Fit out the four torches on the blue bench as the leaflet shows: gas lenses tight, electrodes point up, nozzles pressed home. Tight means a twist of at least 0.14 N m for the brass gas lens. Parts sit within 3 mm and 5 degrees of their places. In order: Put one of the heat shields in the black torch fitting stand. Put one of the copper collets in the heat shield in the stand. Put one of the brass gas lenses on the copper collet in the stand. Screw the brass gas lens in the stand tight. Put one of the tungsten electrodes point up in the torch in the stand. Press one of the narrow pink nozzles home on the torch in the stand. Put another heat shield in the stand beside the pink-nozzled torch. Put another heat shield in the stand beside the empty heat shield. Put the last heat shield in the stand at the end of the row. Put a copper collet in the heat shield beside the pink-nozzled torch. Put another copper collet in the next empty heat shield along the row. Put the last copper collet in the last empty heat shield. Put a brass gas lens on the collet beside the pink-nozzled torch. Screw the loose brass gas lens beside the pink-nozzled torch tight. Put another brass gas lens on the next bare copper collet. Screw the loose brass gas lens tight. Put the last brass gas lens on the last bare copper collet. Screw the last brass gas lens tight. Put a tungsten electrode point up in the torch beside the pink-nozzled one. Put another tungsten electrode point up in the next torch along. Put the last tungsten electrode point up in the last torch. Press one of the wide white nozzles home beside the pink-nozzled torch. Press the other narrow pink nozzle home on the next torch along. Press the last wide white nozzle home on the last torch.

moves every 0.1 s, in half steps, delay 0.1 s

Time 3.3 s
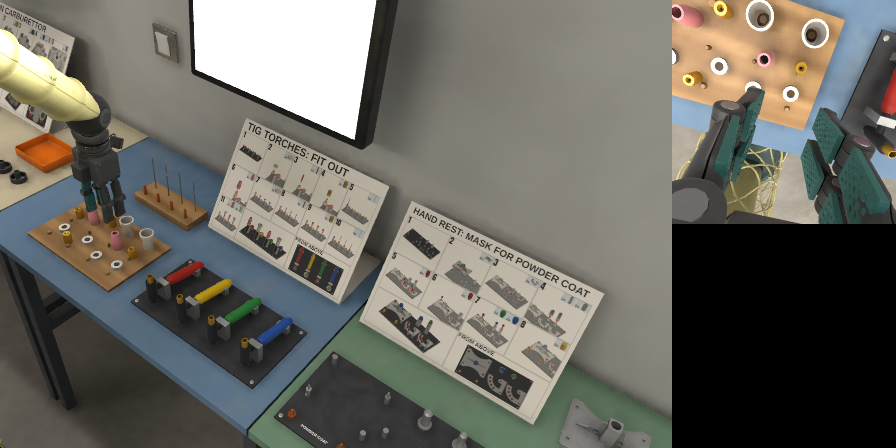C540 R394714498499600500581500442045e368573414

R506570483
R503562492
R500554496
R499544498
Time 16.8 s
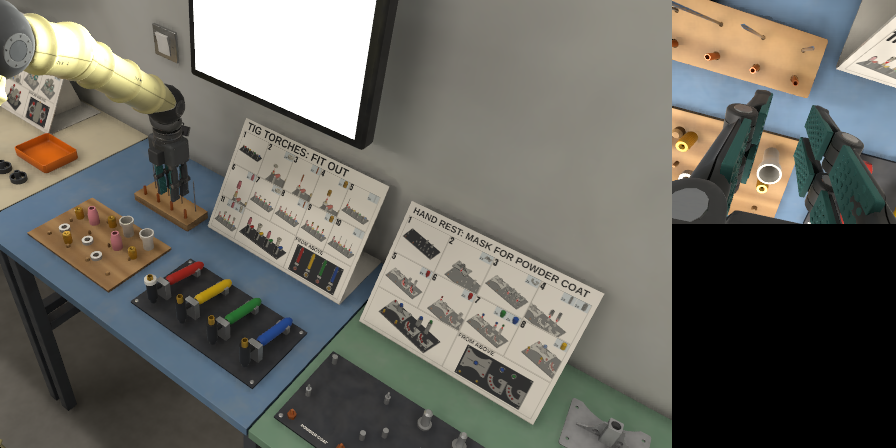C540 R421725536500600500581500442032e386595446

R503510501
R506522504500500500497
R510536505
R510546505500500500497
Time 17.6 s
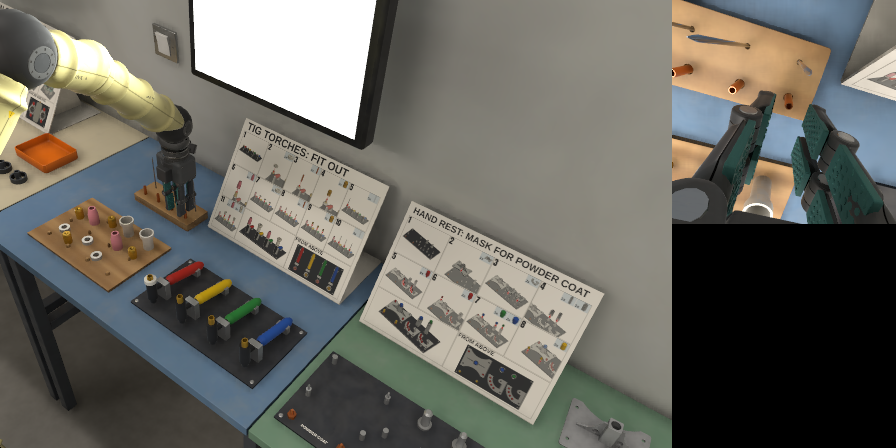C540 R424739538500600500581500442027e391602452

R499528498
R500518500
R498510501
hold
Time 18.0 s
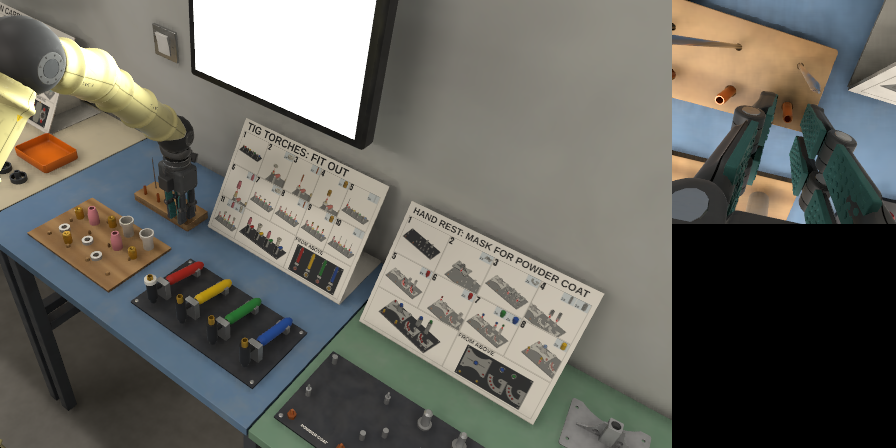C540 R425745538500600500581500442024e392605455

hold
hold
R500498500500500500476
hold
hold
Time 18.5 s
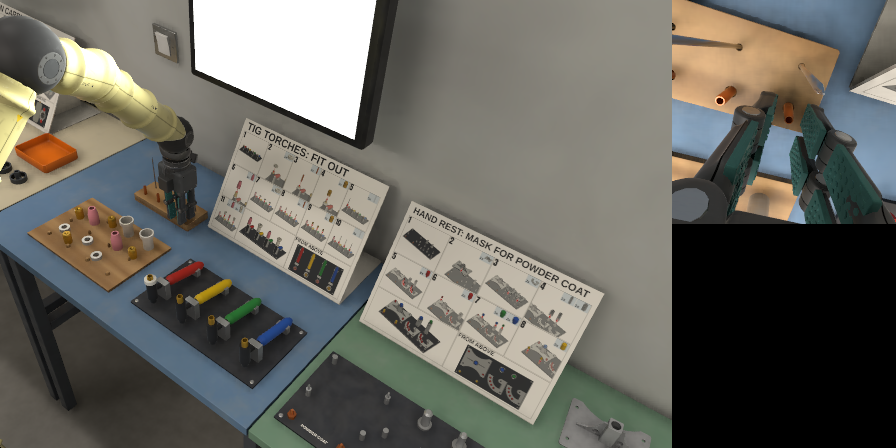C540 R424745538500600500581500442020e392605456

hold
hold
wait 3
R499488498
R499474498
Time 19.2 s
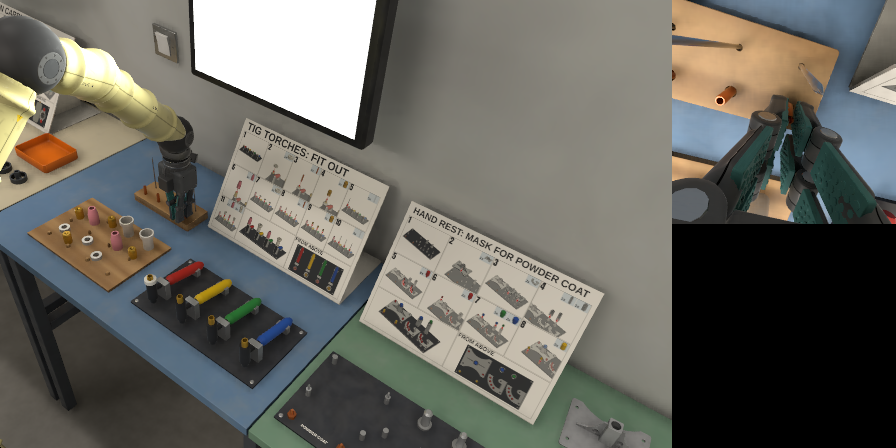C540 R424745538500600500581500442007e392605456

R498456501e497480480
R499444496
R499434481
R496432463
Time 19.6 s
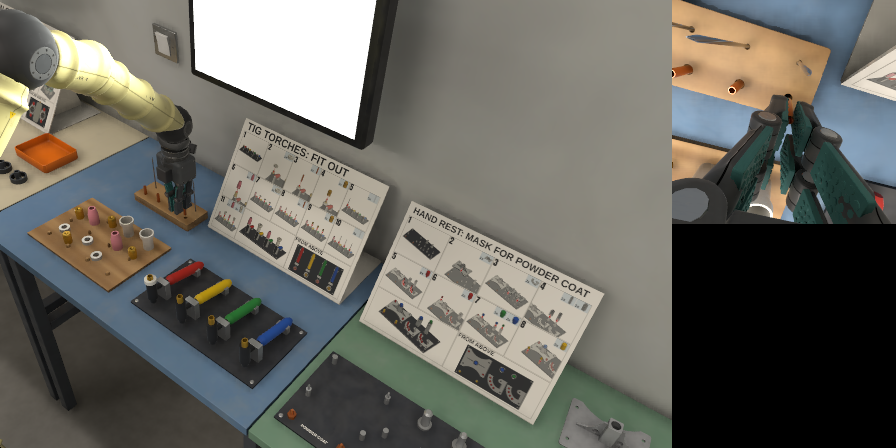C540 R424736537500600500581500442007e391601451

R496444439
R496462422
R496470418
R498472417
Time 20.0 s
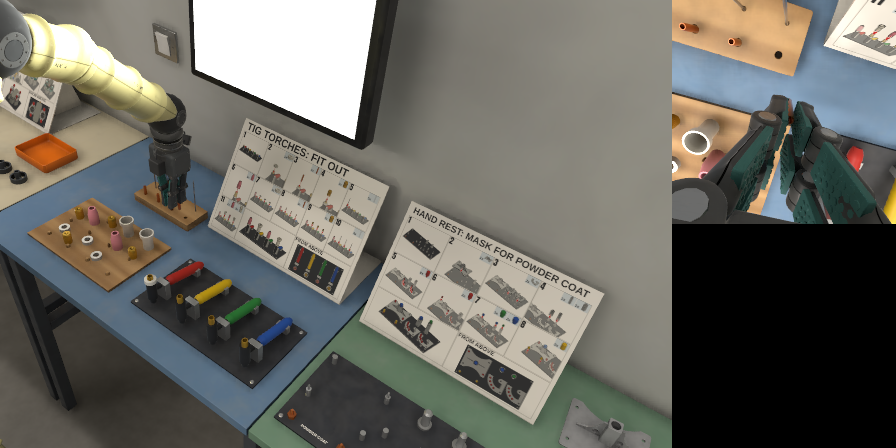C540 R424724525500600500581500442007e388590439

R496472416
R495474416
R497474415
R497474415
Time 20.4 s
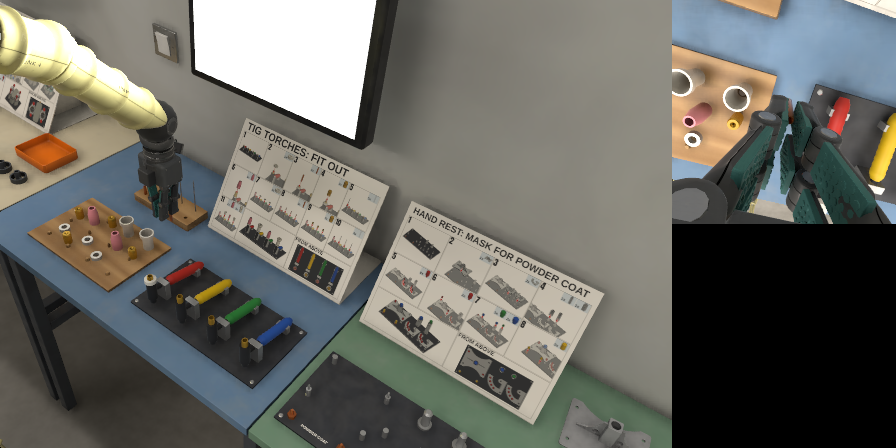C540 R423718507500600501581500442007e386582423

R496478416
R495484414
R493492415e491478433
R493498421
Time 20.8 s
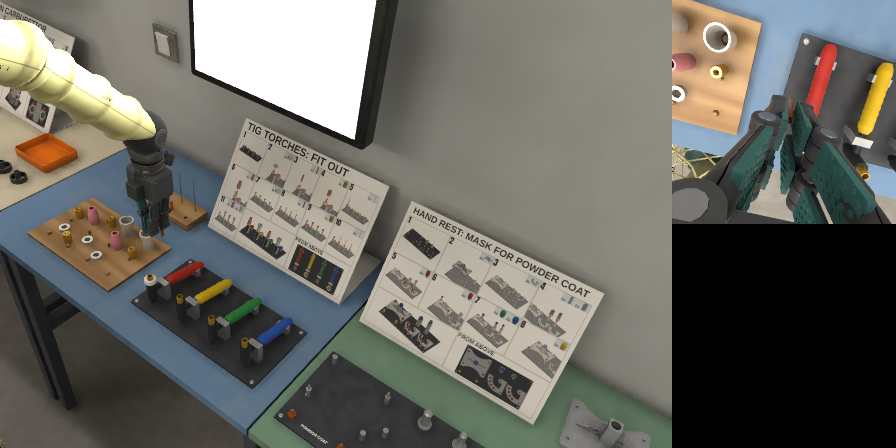C540 R422714488500600500581501442007e383575408

R492500428
R491500439
R494506451
R496514463
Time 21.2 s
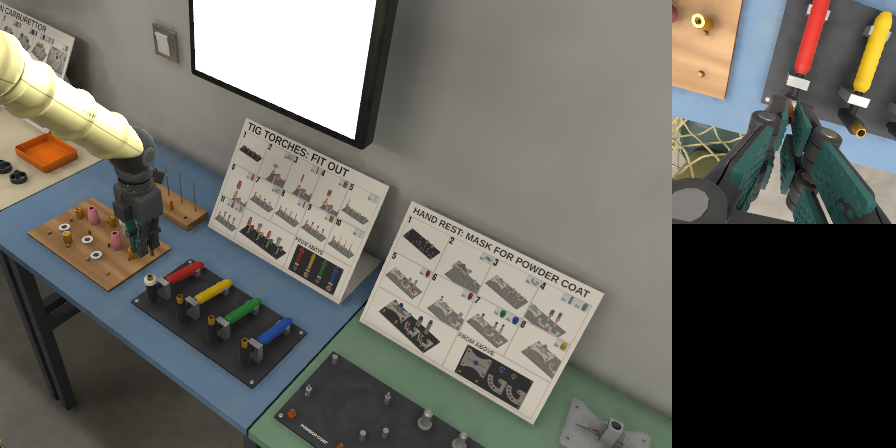C540 R421714472500600500581501442007e382571395

R498518479
R500518494
hold
hold
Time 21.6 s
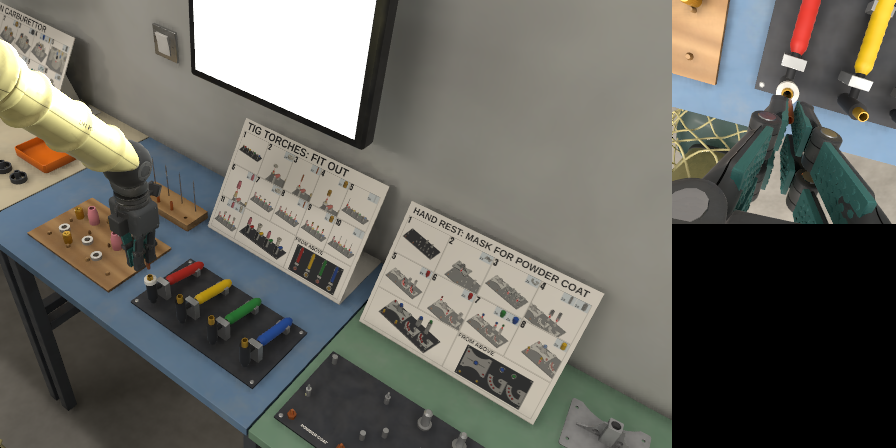C540 R420717466500600500581500442007e382571394

R498500501
hold
R500500500
hold
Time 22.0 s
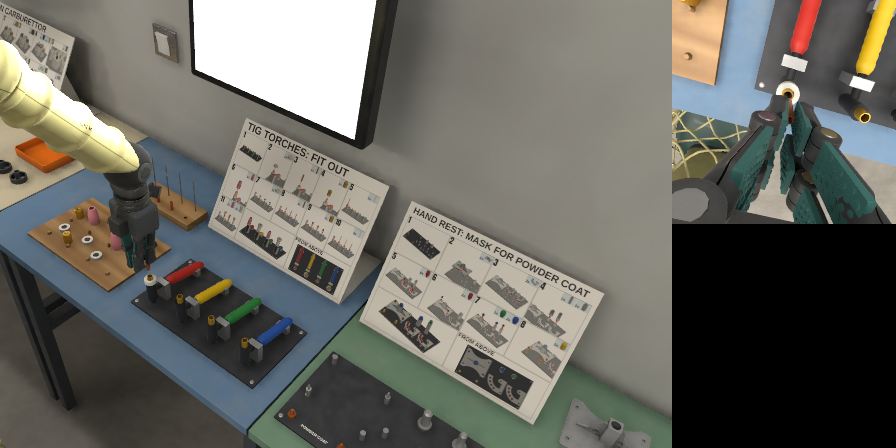C540 R420718467500600500581500442007e382571395

R500502500
R498506501
R498508501
R500510500
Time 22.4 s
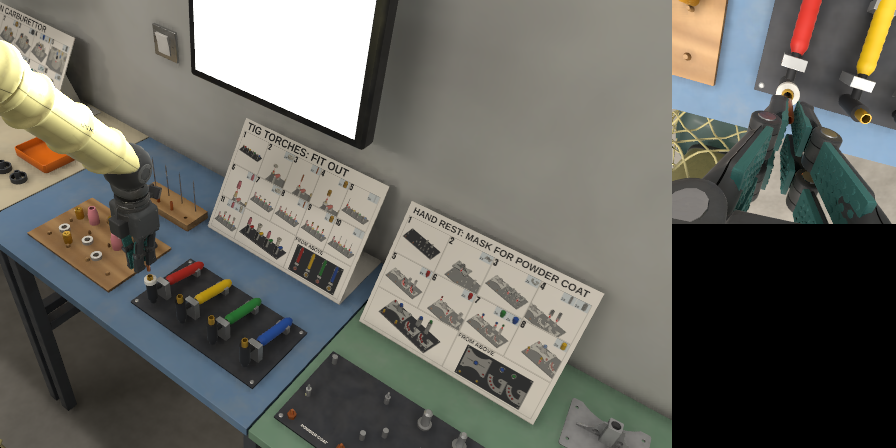C540 R420718467500600500581500442007e382572395

R500510500
R500510500
R498508501
R498508501
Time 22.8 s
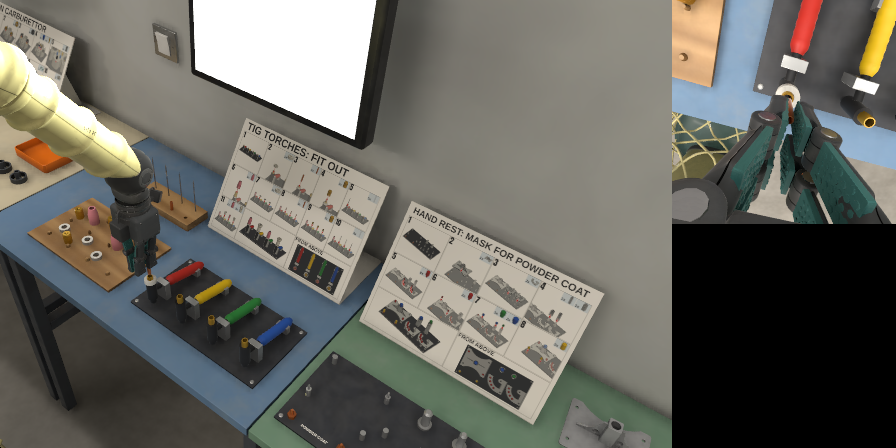C540 R420721466499600500581500442007e383572397

R500506500
R500506500
R498504501
R498504501
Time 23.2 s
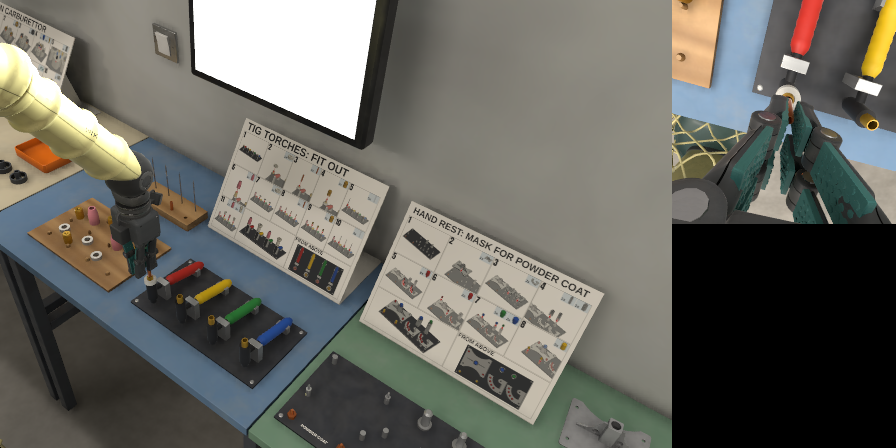C540 R420722466499600500581500442007e384573398

R498504501
R500504500
R500504500
R500504500
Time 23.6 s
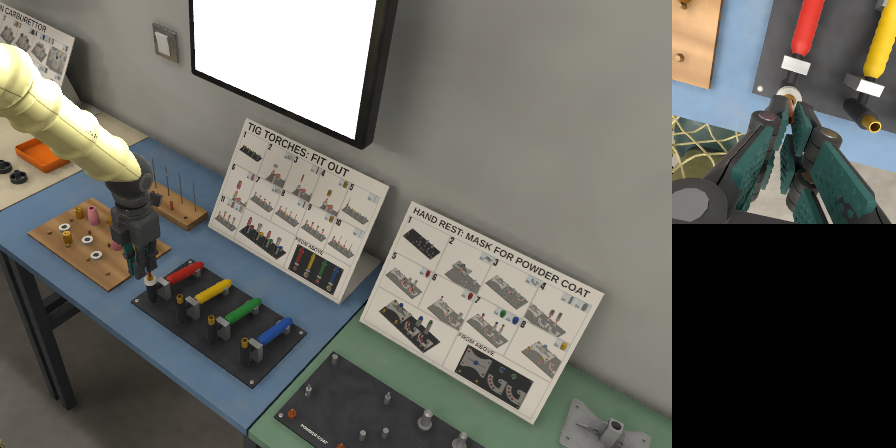C540 R420723467500600500581500442007e384573399

R498504501
R498504501
R500504500
R500504500
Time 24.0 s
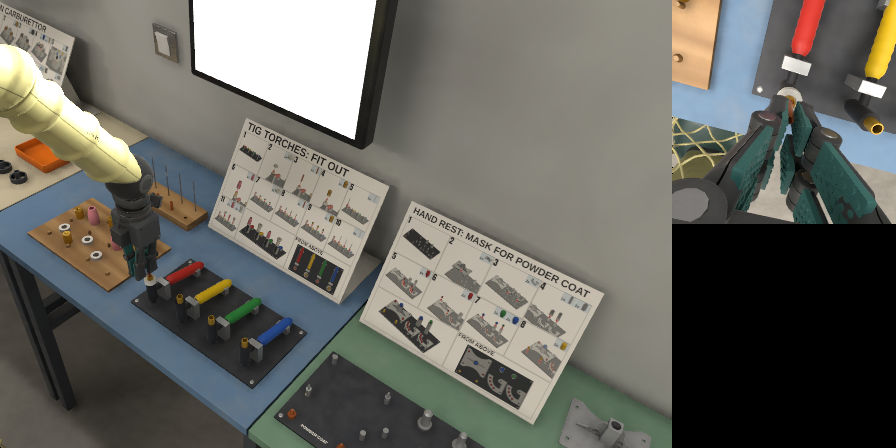C540 R420724467500600500581500442007e385573400

R500504500
hold
R500504500
R500504500
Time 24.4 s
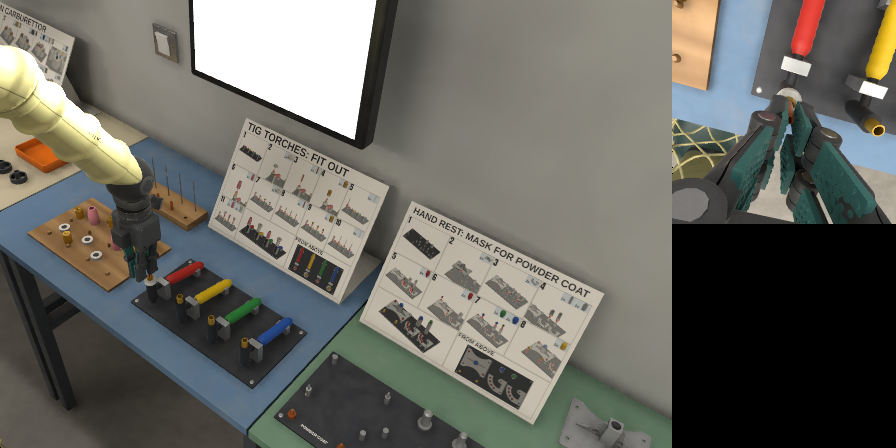C540 R420725467500600500581500442007e385573400

R500504500
R498504501
R498504501
R498504501
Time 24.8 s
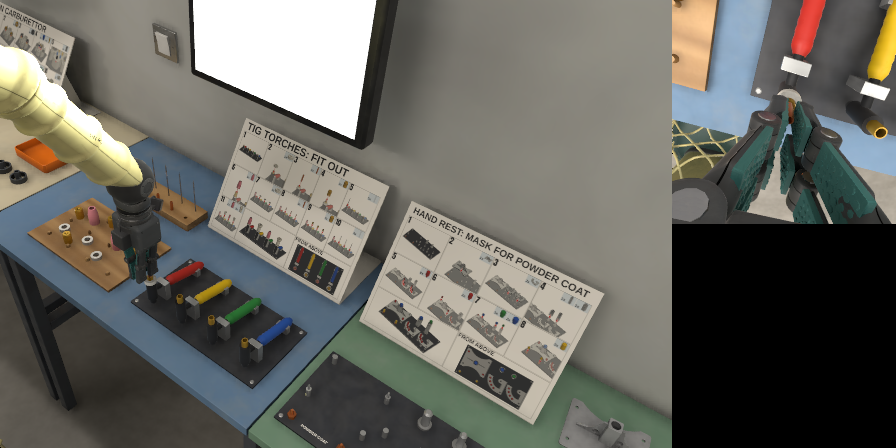C540 R420726467500600500581500442007e386574401

R500504500
R500504500
R497504499
R497504499
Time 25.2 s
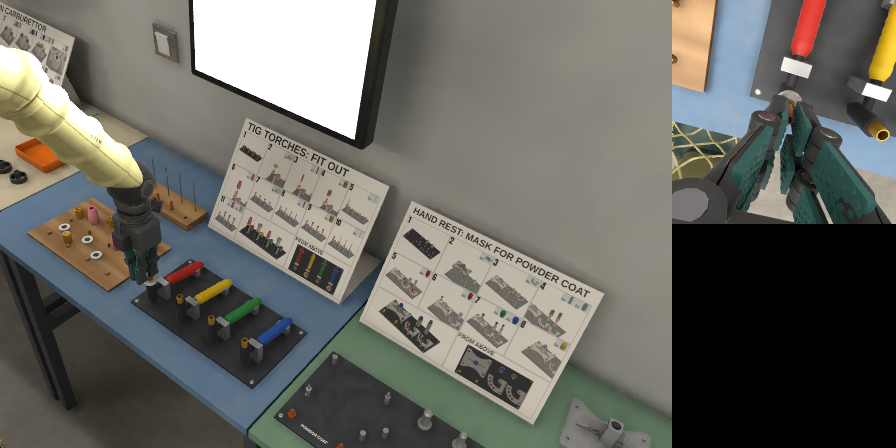C540 R420727467500600500581500442007e386574402

R500504500
R500504500
R500504500
R498504501
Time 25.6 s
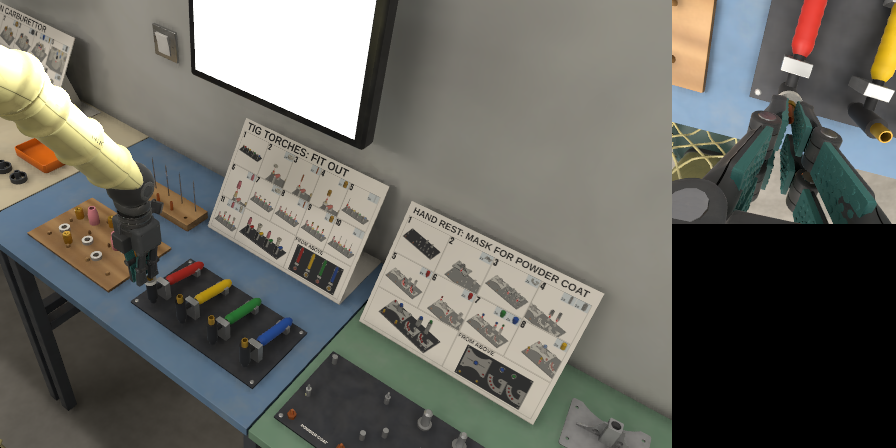C540 R420728467500600500581500442007e386574402

R498504501
R500504500
R500504500
R500504500
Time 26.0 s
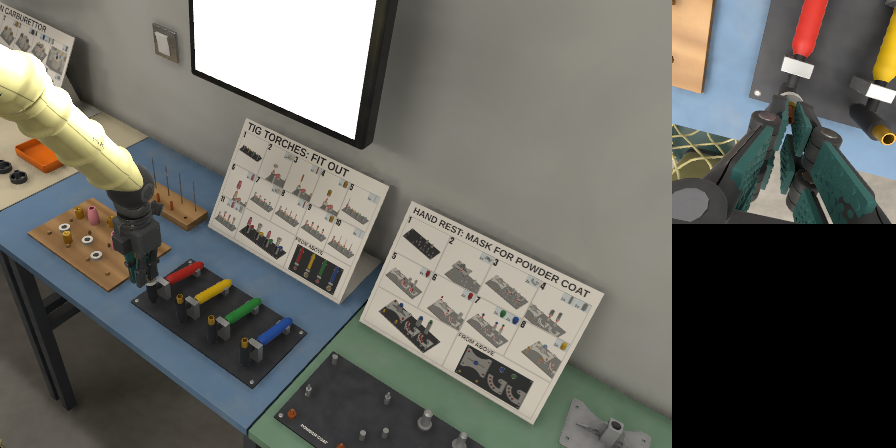C540 R420729467500600500581500442007e387575403

hold
hold
R500502500500500500521
hold
hold
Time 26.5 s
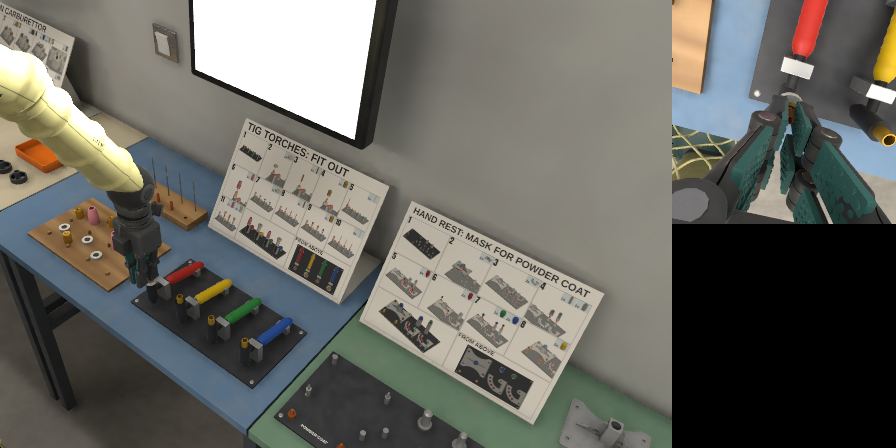C540 R420730467500600500581500442008e387575404

hold
R498498501
hold
hold
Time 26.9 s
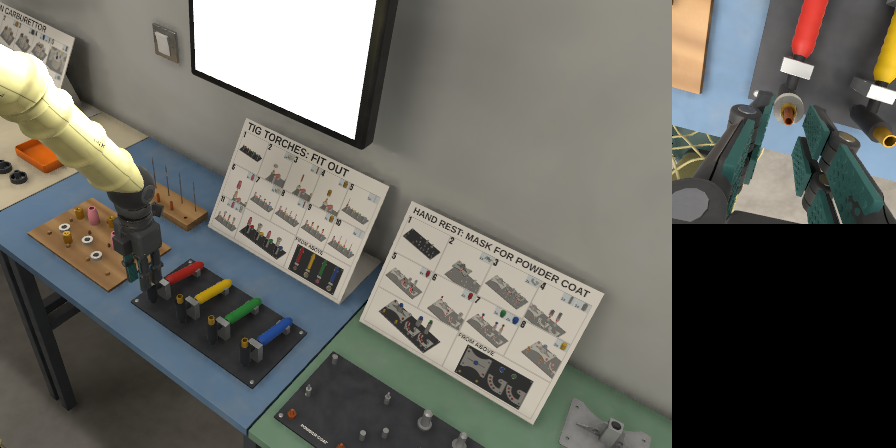C540 R420730467500600500581500442028e387575404

hold
R500486500
R498472501
R493462509
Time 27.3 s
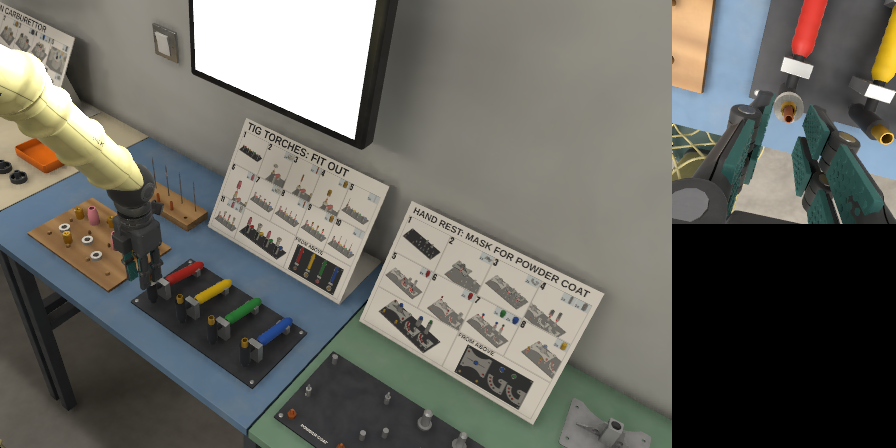C540 R420728467500600500581500442028e386575403

R486460525500500500504
R477470552
R468486572e485504540
R461498583
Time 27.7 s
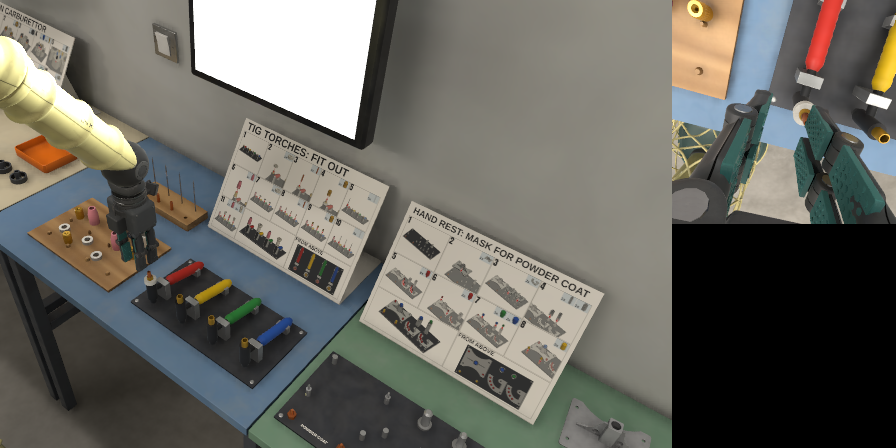C540 R416721474500600500581500442032e382573402

R461502583
R462504579
R462508579
R463522576502500499503
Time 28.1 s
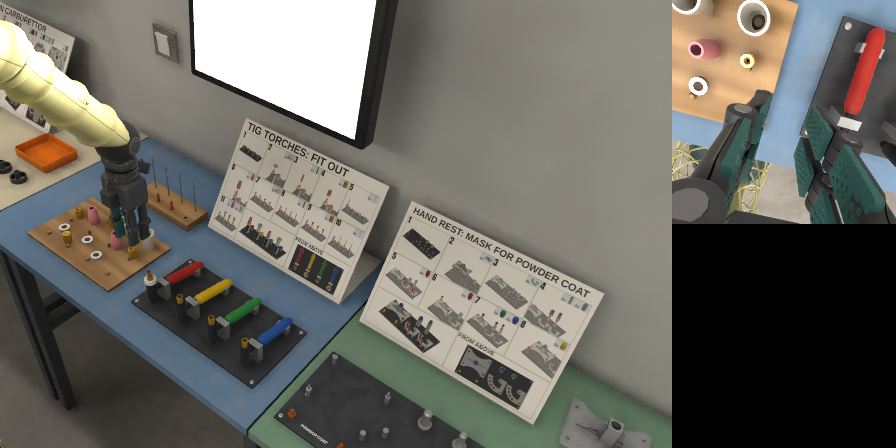C540 R408721492500600499581500442032e378575415

R466538567502500499503
R478558543
R492574518501500502496
R498574505
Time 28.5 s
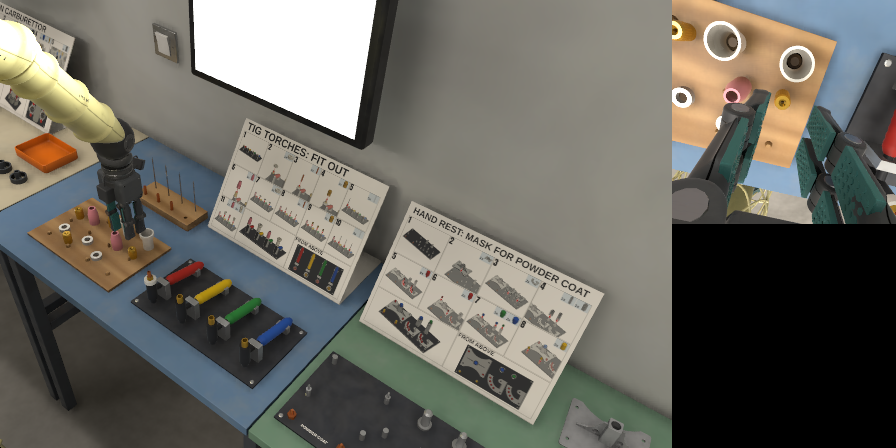C540 R402731505500600499581499442035e375581429

R500566500
R499554498502500499500
R499544498
R502534499
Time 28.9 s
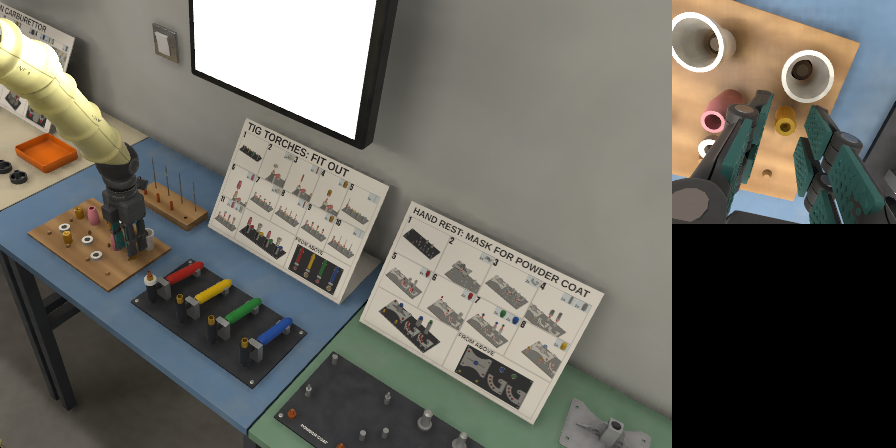C540 R401745505500600500581500442031e379588439

R502522499
R500510500500500500504
hold
hold
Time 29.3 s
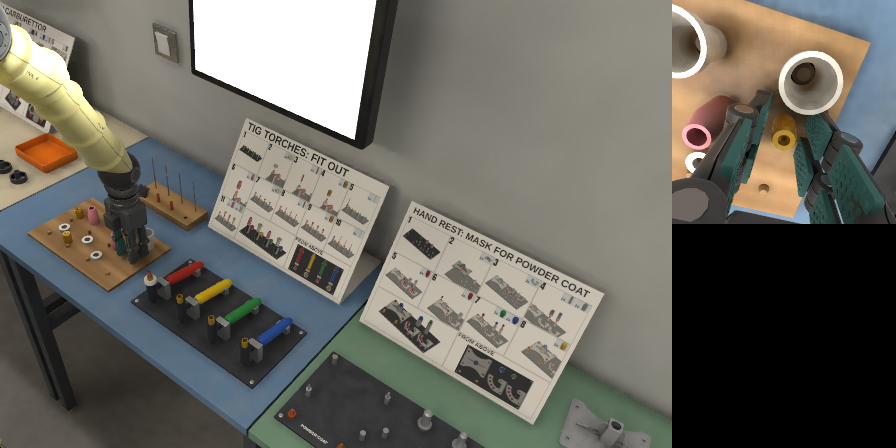C540 R402749505500600500581500442034e381590443

R500500500502500499497
hold
hold
R497498499500500500492
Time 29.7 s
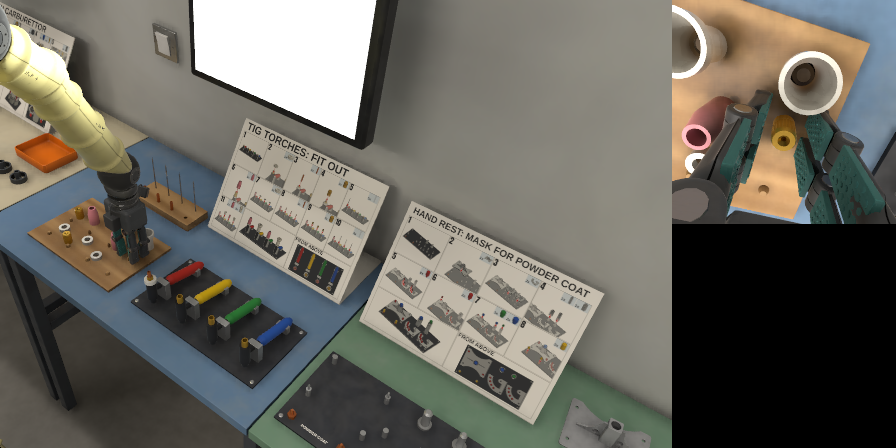C540 R402749505500600500581500442032e381590443

hold
R499500498
R500500500498500501485
R500500500
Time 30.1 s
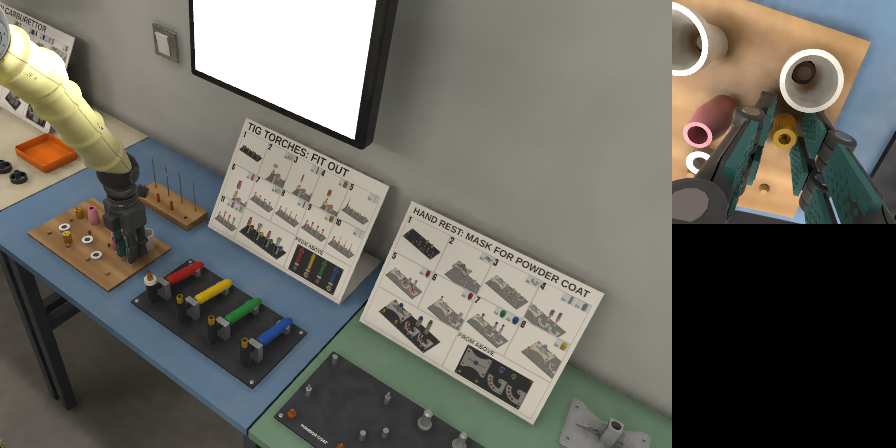C540 R402749505500600500581500442021e380590443

hold
R500500500
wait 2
R500488500
R500476500
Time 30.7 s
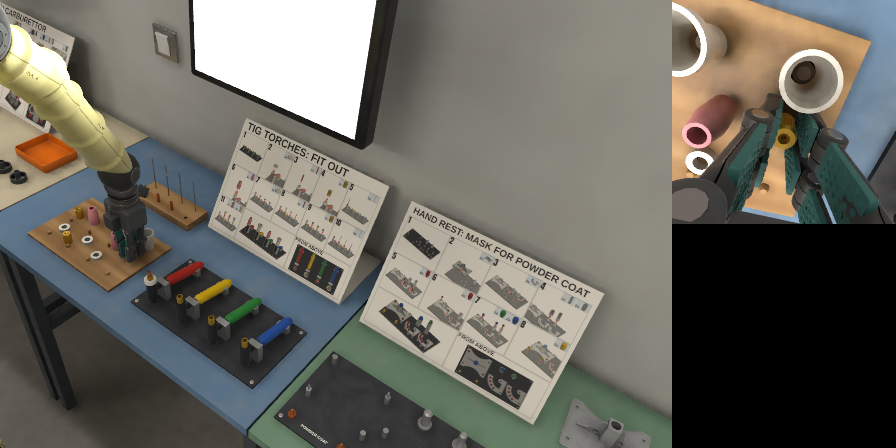C540 R402749505500600500581500442014e381590443

R498460501
R497448499
R503432497
R506424489e492466441
